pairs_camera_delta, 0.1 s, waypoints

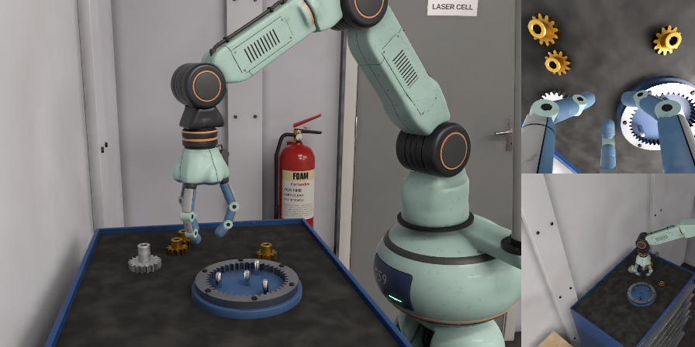R -101 99 900, 1 98 22, 64 16 -75, 40, tips 0 -28 146, 24 14 147, -24 14 147. Base. Camera 364, 0 -98 -22

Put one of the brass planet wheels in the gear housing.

position x=-18 y=-4 z=+21 rotation rx=+0.4 ry=+0.3 rz=+0.4 grip=-1 thumb thumb_x=+0 thumb_y=+1 thumb_z=+0 index index_x=+0 index_y=+0 index_z=+0 middle middle_x=+0 middle_y=+0 middle_z=+0 | base forward=-1 left=+0 turn_left=+0.0
